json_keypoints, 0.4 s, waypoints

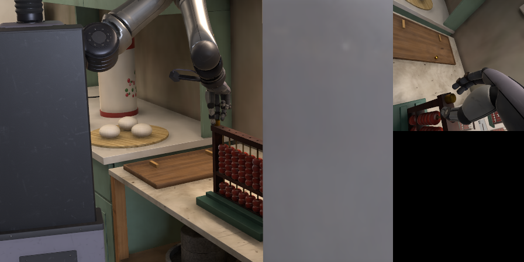R 5 -445 233, 0 0 -100, 82 -57 0, 36, tips 13 15 105, 20 63 106, 5 63 105, -8 34 55. Base. Camera -1583 -54 628, 95 -20 -25, -21 -98 -3
{"arm": {"points": [5.8, -444.9, 353.3, -17.6, -429.4, 233.4, 28.1, -461.0, 233.3], "thumb": [12.7, 15.0, 104.8], "index": [19.5, 63.2, 105.8], "middle": [5.1, 63.2, 105.0], "ring": [-8.4, 33.7, 55.1]}, "base": [0.0, 0.0, 0.000]}

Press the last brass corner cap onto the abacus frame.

{"arm": {"points": [8.0, -444.8, 374.7, -15.6, -429.2, 254.8, 30.5, -461.1, 254.6], "thumb": [12.8, 14.9, 104.8], "index": [19.5, 63.3, 105.7], "middle": [5.1, 63.3, 105.0], "ring": [-8.4, 33.7, 55.3]}, "base": [0.1, 0.0, 0.000]}
